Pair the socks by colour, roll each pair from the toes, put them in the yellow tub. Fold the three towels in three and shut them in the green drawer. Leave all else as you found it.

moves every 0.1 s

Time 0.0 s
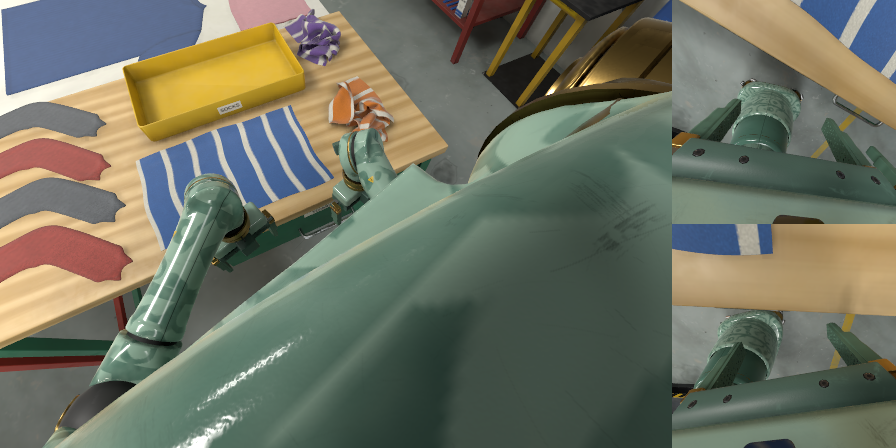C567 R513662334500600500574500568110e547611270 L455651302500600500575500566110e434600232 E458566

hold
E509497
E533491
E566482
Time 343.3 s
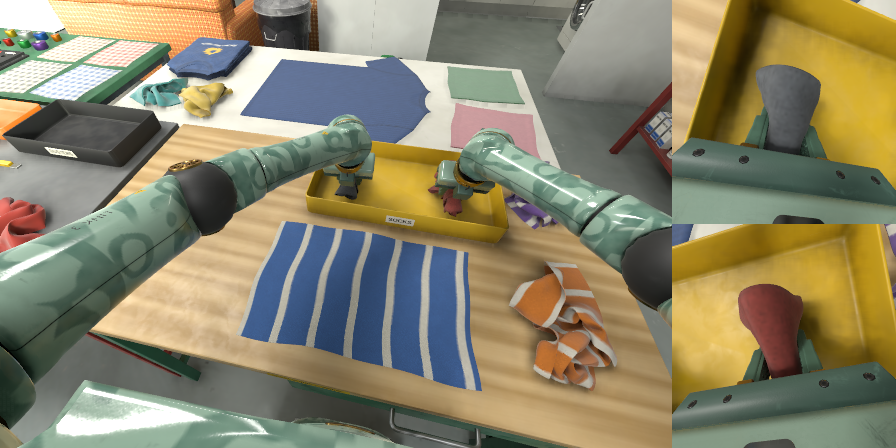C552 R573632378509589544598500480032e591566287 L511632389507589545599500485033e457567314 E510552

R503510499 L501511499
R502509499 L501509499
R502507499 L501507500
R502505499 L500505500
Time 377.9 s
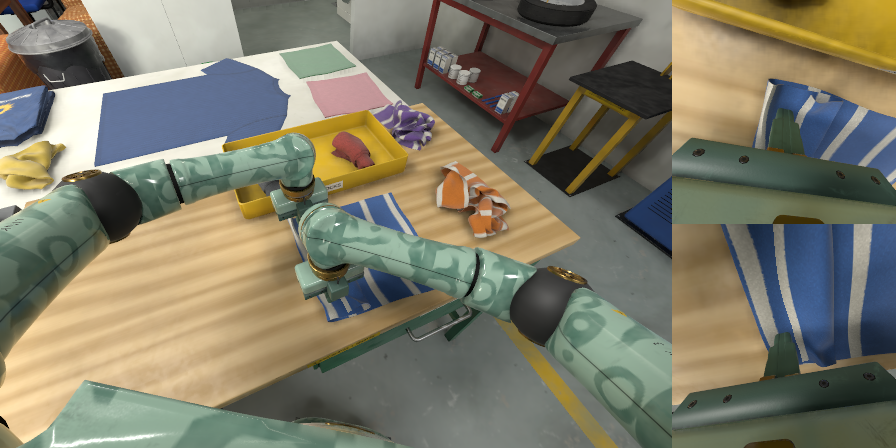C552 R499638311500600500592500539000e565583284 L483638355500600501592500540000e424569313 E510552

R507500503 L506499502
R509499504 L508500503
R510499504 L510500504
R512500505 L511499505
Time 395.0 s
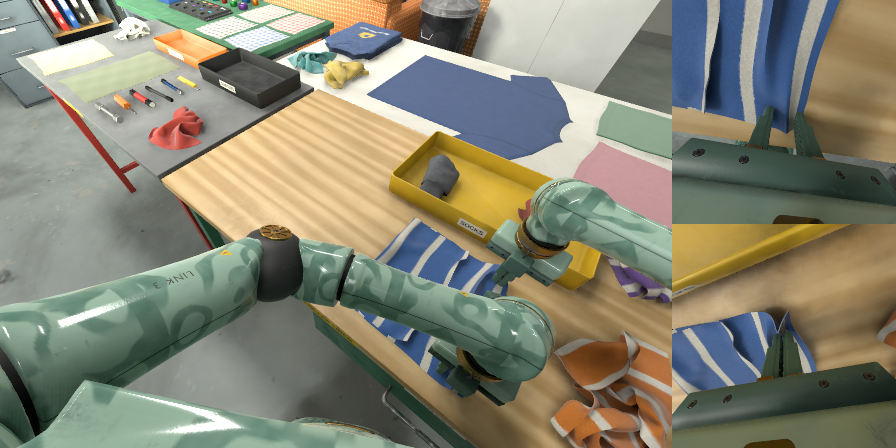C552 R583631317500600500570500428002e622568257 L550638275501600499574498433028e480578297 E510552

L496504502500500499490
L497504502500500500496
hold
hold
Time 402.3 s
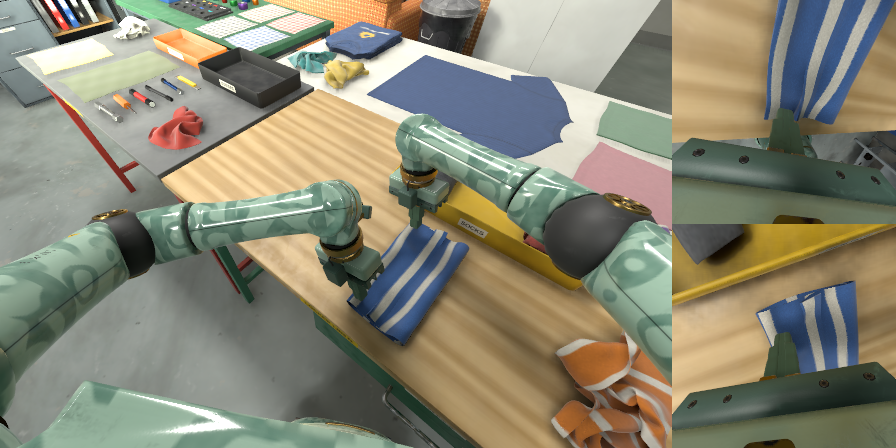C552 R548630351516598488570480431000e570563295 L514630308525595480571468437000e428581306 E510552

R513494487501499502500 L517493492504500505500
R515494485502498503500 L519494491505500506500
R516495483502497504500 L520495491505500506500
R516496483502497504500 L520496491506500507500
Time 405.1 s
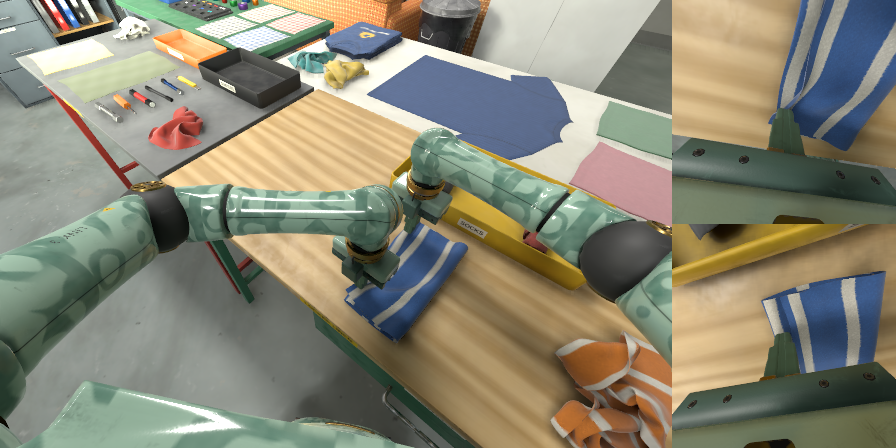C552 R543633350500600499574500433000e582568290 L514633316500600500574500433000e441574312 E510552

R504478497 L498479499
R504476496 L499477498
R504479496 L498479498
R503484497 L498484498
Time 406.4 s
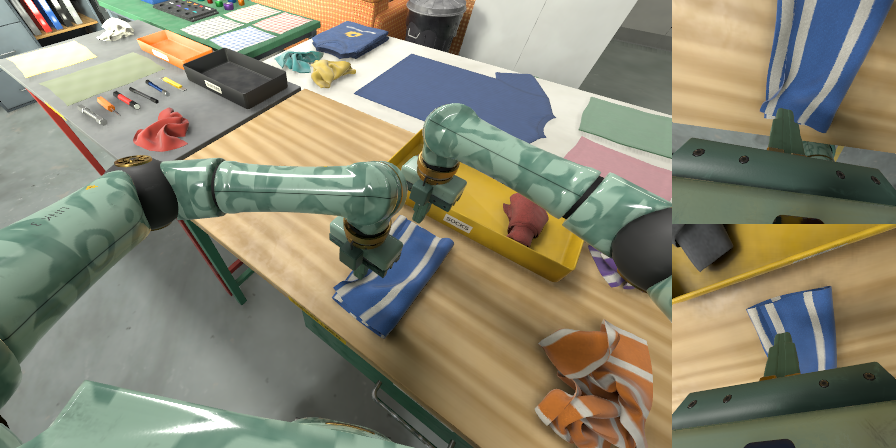C552 R546621348500600499574499433000e588563290 L513621315500600500574500433000e440566315 E510552

B494464459
B493457452
B491453447
B490450443
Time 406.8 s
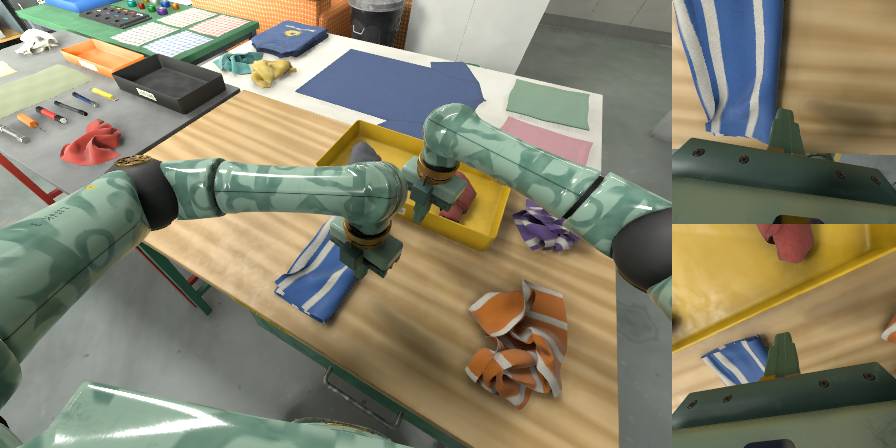C552 R546621348500600499574500433000e592563287 L513621315500600500574500433000e445566316 E510552

B491450442
B491451443
B491451444
B492456450
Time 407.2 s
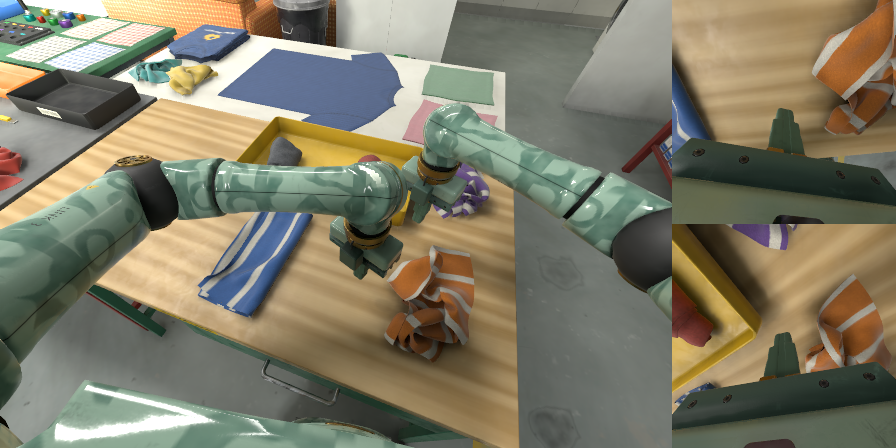C552 R545621348500600499574500433000e587563290 L512621315500600500575500433000e439566316 E510552

B493460455
B495468464
B496475472
B497484482
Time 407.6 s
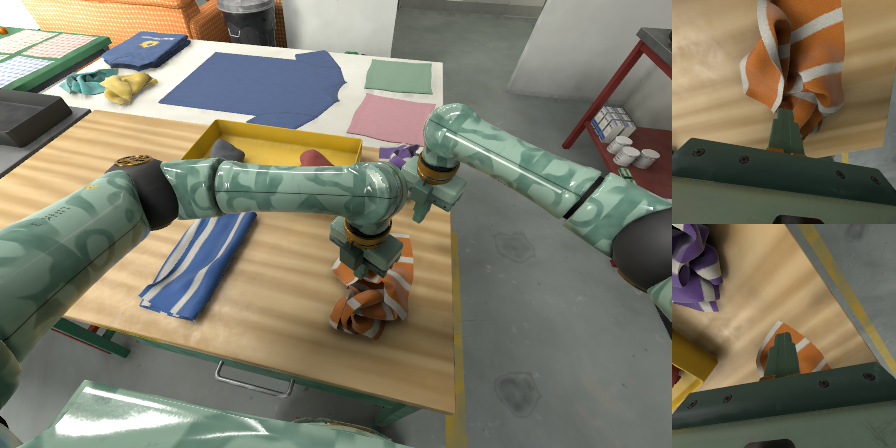C552 R545621348499600500574500433000e587563290 L512621315500600500575500433000e439566316 E510552

hold
hold
hold
hold
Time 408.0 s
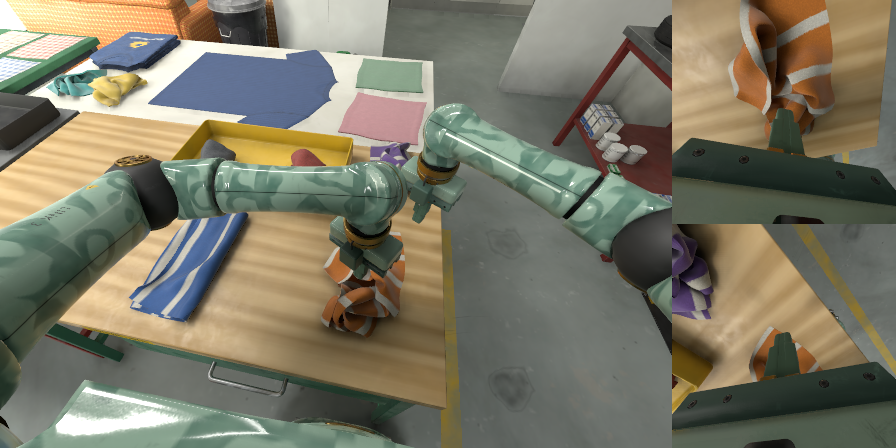C552 R546621348500600499574500433000e588563290 L513621315500600500575500433000e440566315 E510552

hold
hold
hold
R499500500500496500540 L499500500500500500530
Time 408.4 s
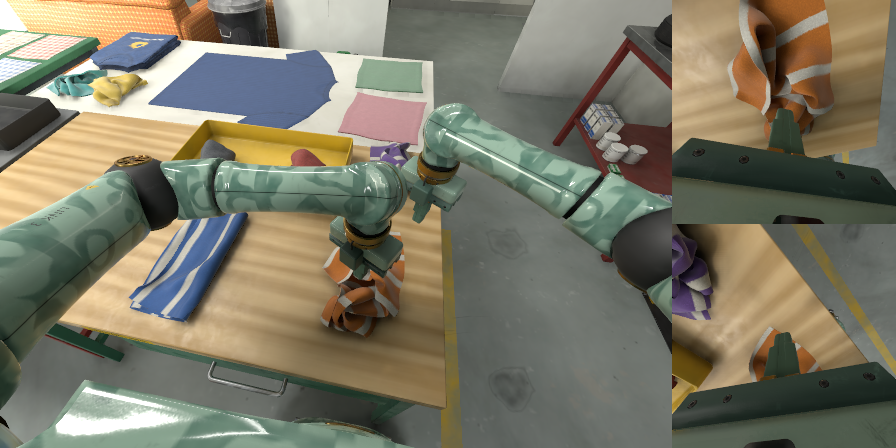C552 R546621348500600499574500433000e588563290 L512621315500600500575500433000e440566316 E510552

R499500499500492500500 L500499499501500501500
R498499499500490500500 L500499499
R497499499500489500500 L500500499501501501500
R497500499500488500500 L499500500501501501500
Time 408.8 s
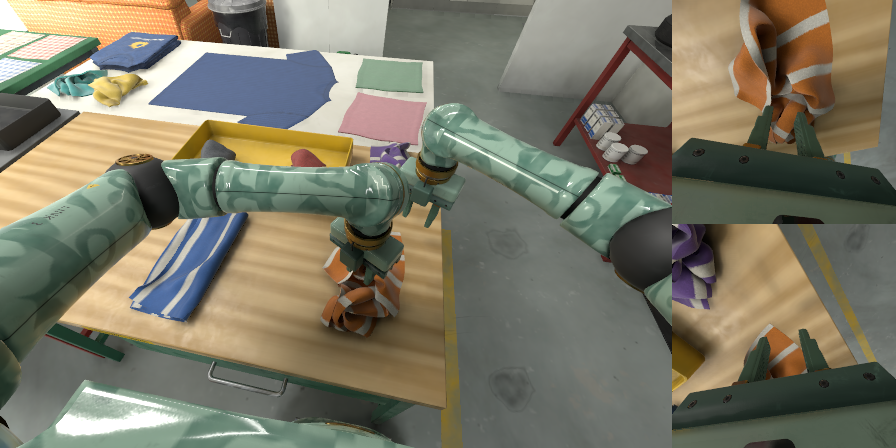C552 R545621348500600499583500445040e587563290 L512621315499600501574502433030e440566316 E510552

R498500499500487500500 L499499500501501501500
R498500499500486500500 L499499500502501501500
R497500499500485500500 L499499500502500501500
R497500499500485500500 L499499499502500502500
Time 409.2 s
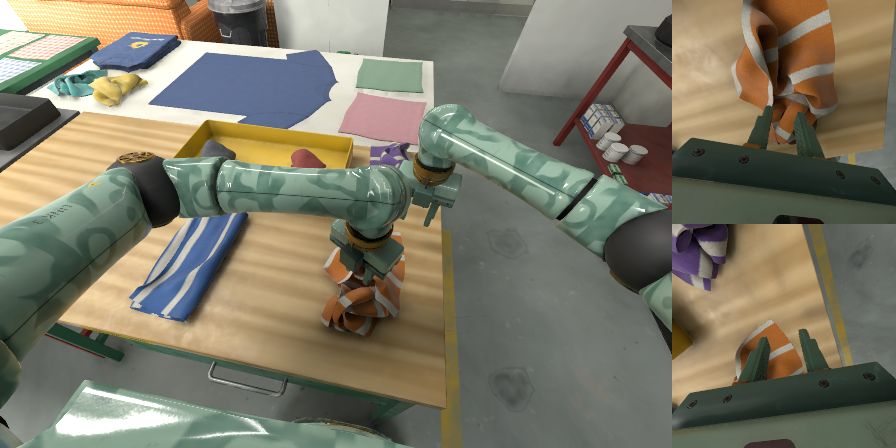C552 R543621348500600499593500464040e586564290 L512621316497600504573505432030e441565316 E510552

R497499499500485500500 L499500499502501502500
R497499499500483500500
R497500499500483500500 L499499500501501501500
R496500499501483500500 L499499500502501502500
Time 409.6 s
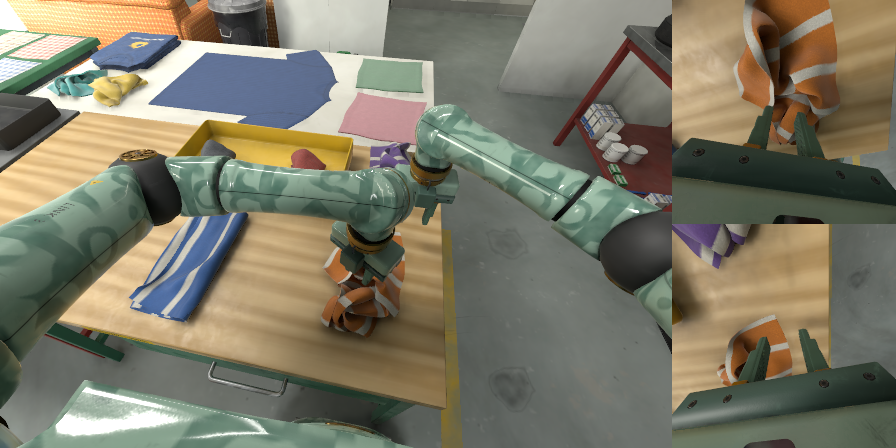C552 R542621348500600499599500488040e585564290 L511621316495600506572508432030e442565316 E510552

R496500499501482500500 L499500500502501502500
R497500498500482500500 L499500500502501502500
R496500498500482500500 L498499500503501502500
R496500499500482500500 L498499500503501502500
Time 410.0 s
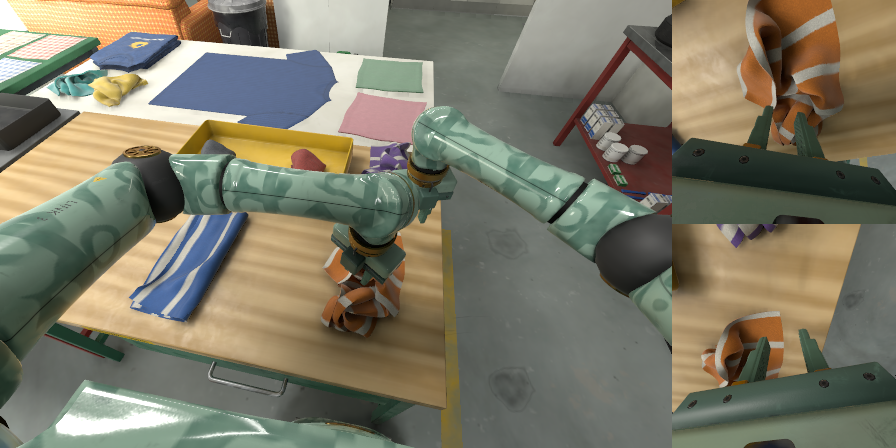C552 R541622347500600500599500516040e584565290 L511621316492599510571513431030e443563317 E510552

R496500499500482500500 L499499500502501502500
R496500499500482500500 L499499500502501502500
R496500499500482500500 L499500500502501502500
R497500499500482500500 L498500500502501502500
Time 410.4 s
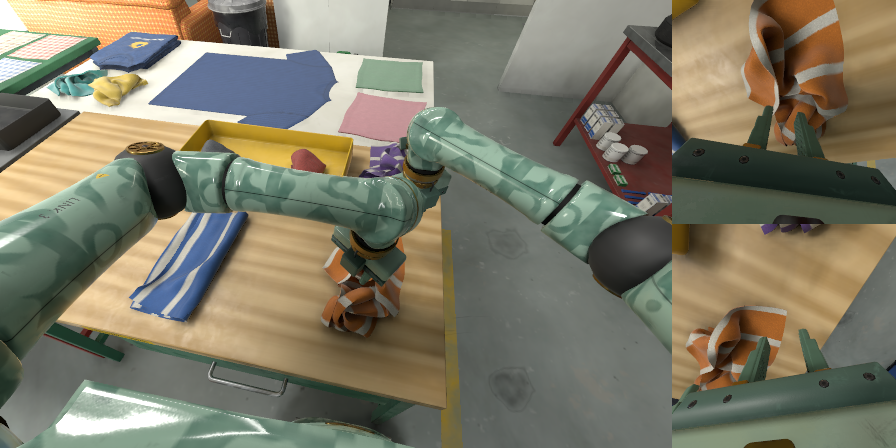C552 R539622347500600500590500543040e583566290 L510621316489599513570517430030e444562317 E510552

R497500499500482500500 L498499500502501502500
R496500499500482500500 L499499500503501502500
R496500499500483500500 L499499500503501502500
R497500499501484500500 L498499500502501502500
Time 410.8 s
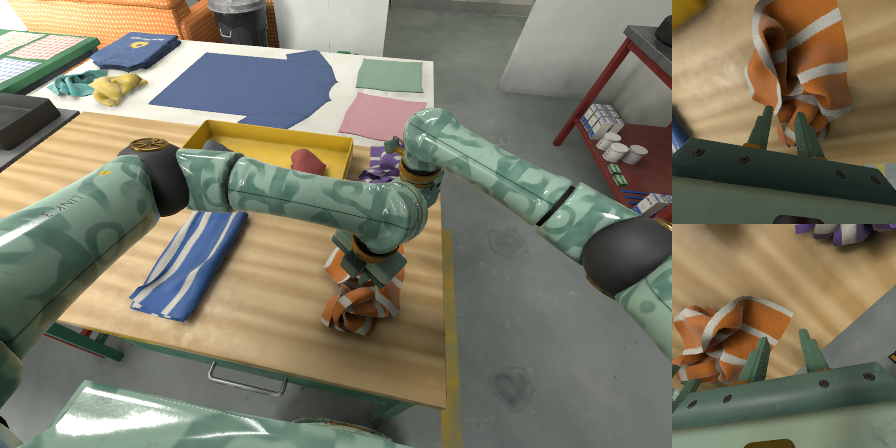C552 R537622347500600500575500567040e582567290 L510621316487598517568522430030e446561317 E510552

R497500499501484500500 L498500500502501502500
R497500498500484500500 L499500500502501502500
R496501498500485500500 L499499500502501502500
R496502499500485500500 L499499501502501502500
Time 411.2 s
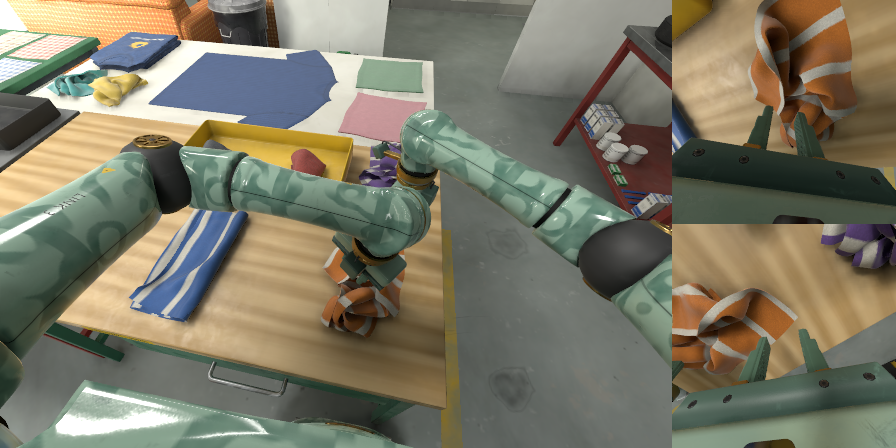C552 R536622347500600500556500583040e581568290 L509621317484597521566526430030e447560318 E510552

R497504499500485500500 L498500501502502503500
R497507499500485500500 L498502501502502503500
R496510499500484500500 L498504501502502503500
R496513499500484500500 L498505502503502503500
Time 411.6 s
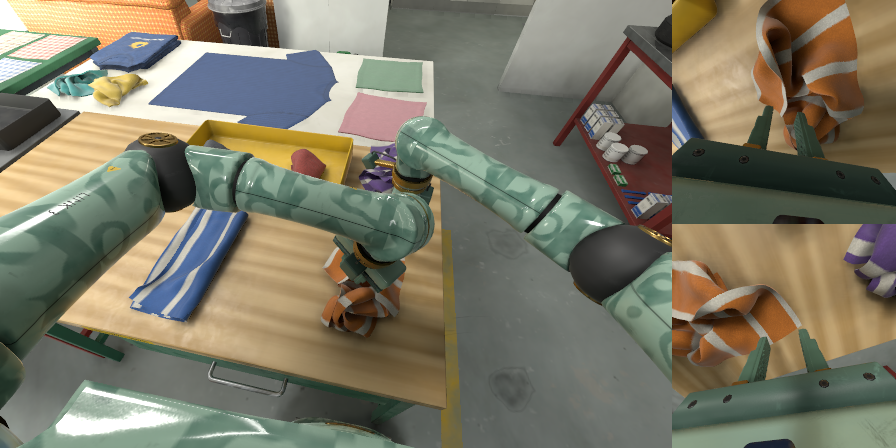C552 R534626346500600500534500594040e579570290 L508622317480595524563531429030e448560318 E510552

R497515499500485500500 L498505502503502502500
R497515499500486500500 L498505502502502502500
R498514499501488500500 L498505502502502502500
R498511499501491500500 L499504501501502502500
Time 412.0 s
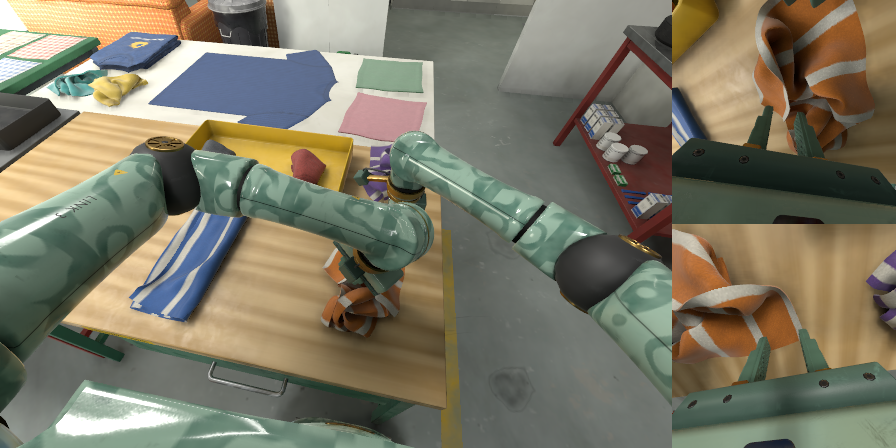C552 R533633346500600500513500599040e577573289 L508625318478593528559536428030e449561317 E510552

R498508499500493500500 L499503501501501502500
R499504500500496500500
hold
R500499499
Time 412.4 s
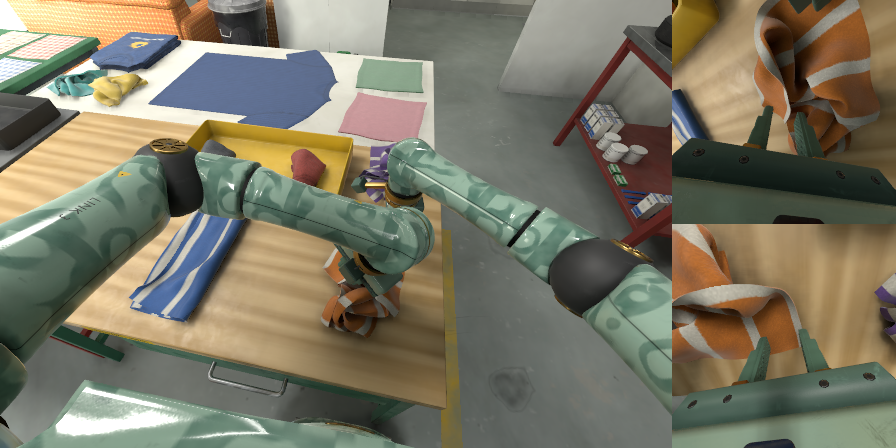C552 R533635346500600500506500600040e576574288 L507626319477593529558537428030e450561317 E510552

hold
hold
R500501500 L500501500
R500502500 L499503500
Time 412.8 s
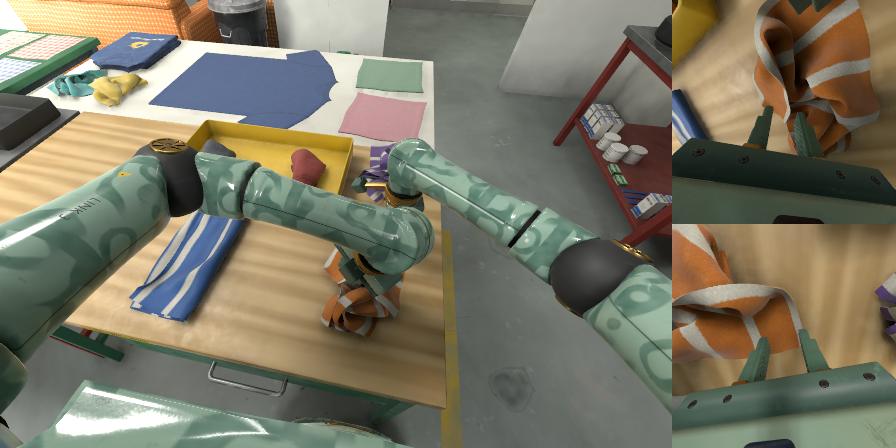C552 R533635346500600500507500600040e576574288 L507626319477593529558537428030e450561317 E510552

R500502499 L498505501
R500503499 L498506501
R500504500 L498506501
R500504500 L497507502
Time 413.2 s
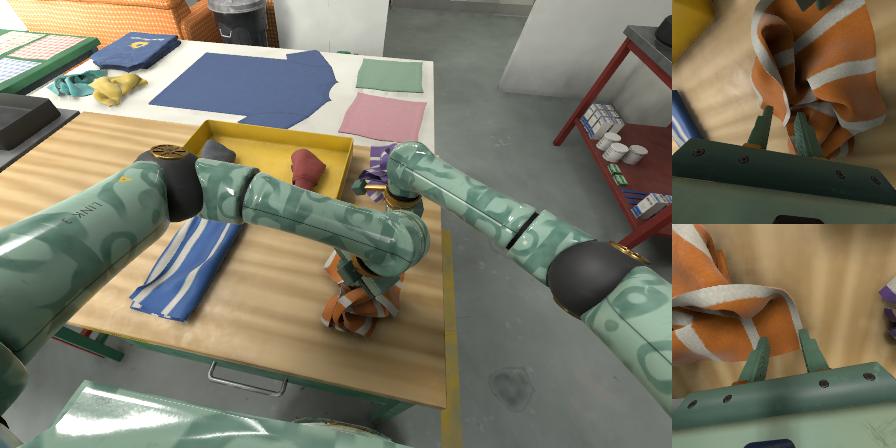C552 R533637346500600500507500600040e575575288 L507628320477593529558537428030e449563316 E510552

R500503500 L497507502
R499503500 L498507502e496509497
R499503499 L498506501
R500503499 L499505501
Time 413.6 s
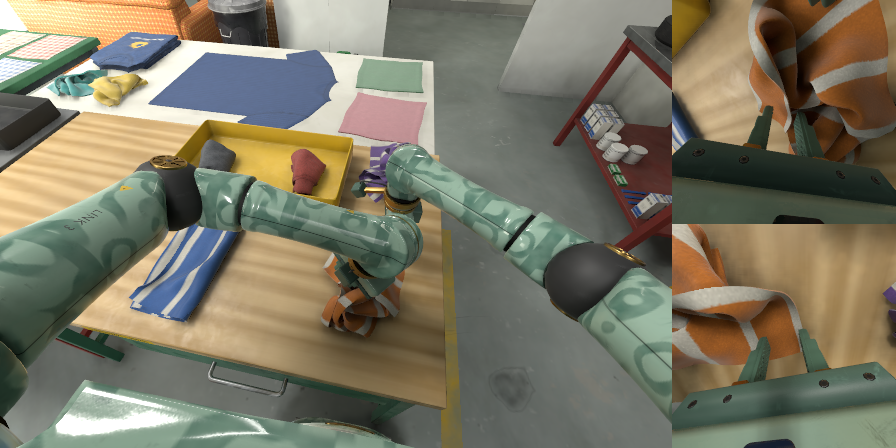C552 R533638346500600500507500600040e575576288 L505632321477593529558537428030e448566315 E510552

R500502500 L499504501
R500502500 L499503500
hold
hold
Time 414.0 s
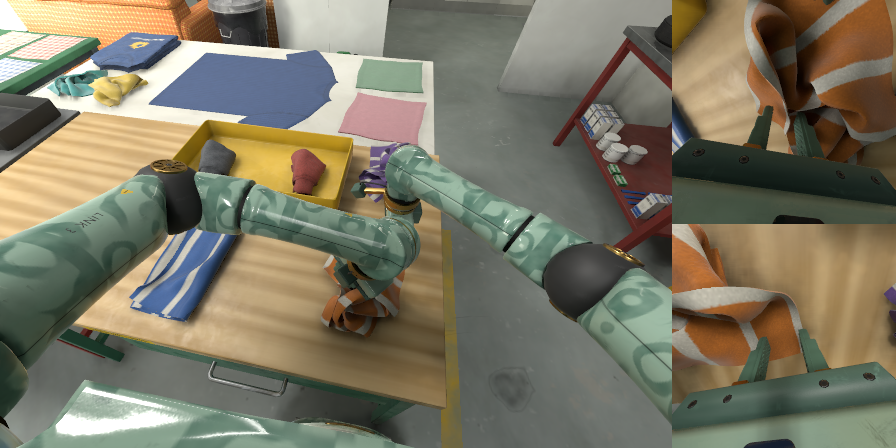C552 R533639346500600500507500600040e575576288 L505633321477593529558537428030e448568315 E510552

hold
hold
hold
L501500501
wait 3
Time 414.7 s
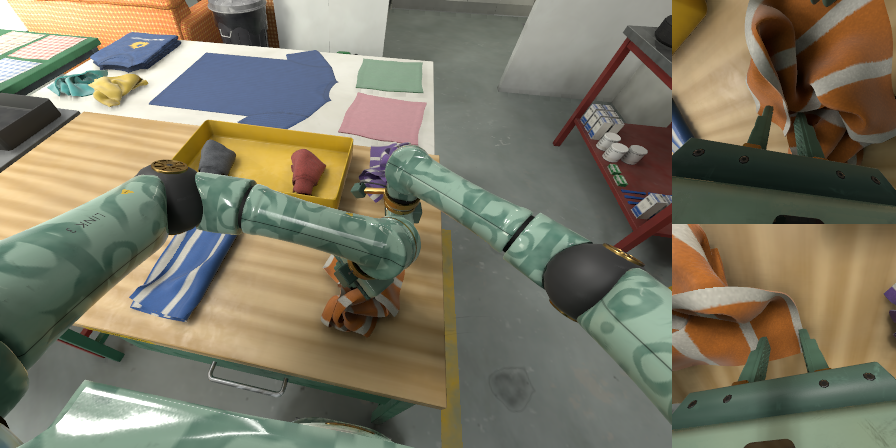C552 R533639346500600500507500600040e575576288 L505633321477593529558537428030e448568315 E510552

R500502498500500500490 L500499500500500500496
R500502497500500500490
R500502497500500500496 L500500499
L500500499
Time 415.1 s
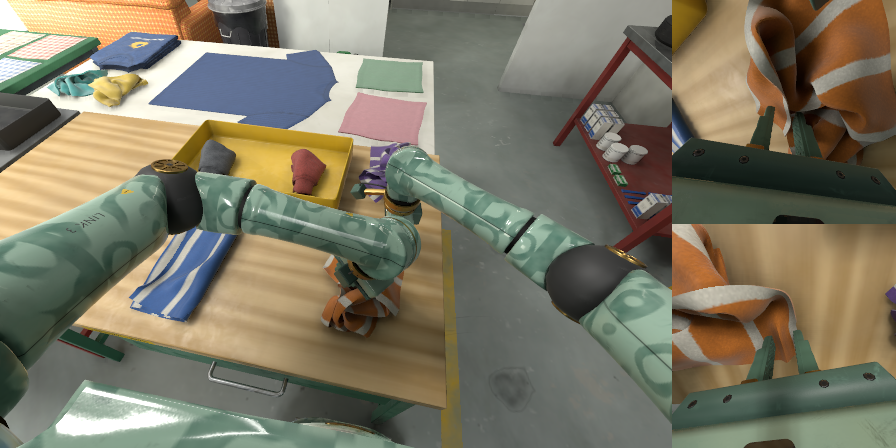C552 R532639346500600501507499600026e575576288 L505633321477593529558537428026e448568315 E510552

hold
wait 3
R500502498500500500490 L500499499500500500487
R500502497500500500490
R500502497499500500495
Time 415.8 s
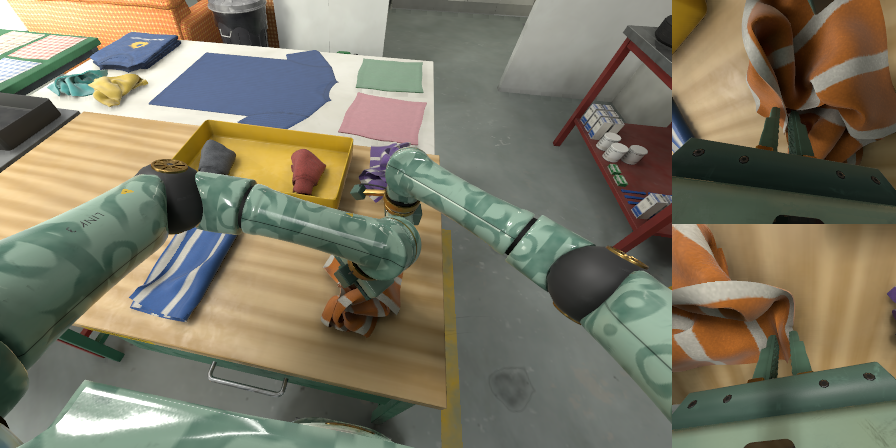C552 R532639345500600501507499600013e576576287 L505633321477593529558537428013e448567315 E510552

L501500500
hold
hold
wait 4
R500502498500500500493 L500500499500500500493
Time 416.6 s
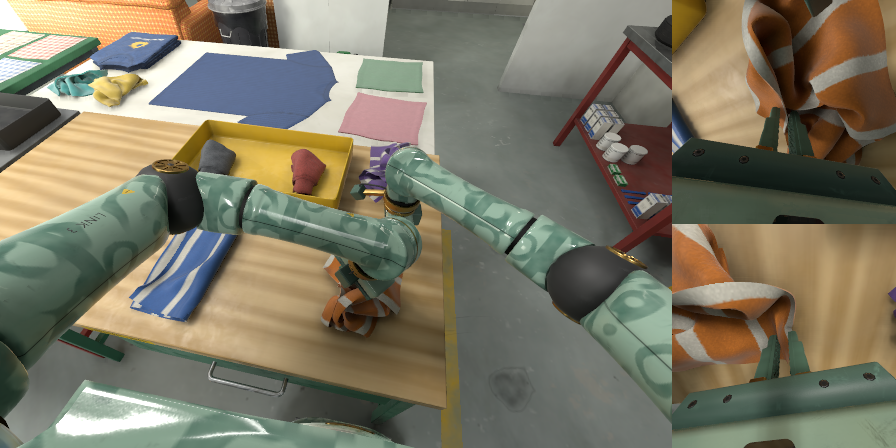C552 R532639345500600500507500600013e576576287 L506633321477593529558537428013e448567315 E510552

R500502496500500500493 L500500499500500500493
R500502497500500500493
L500499499500500500495
hold
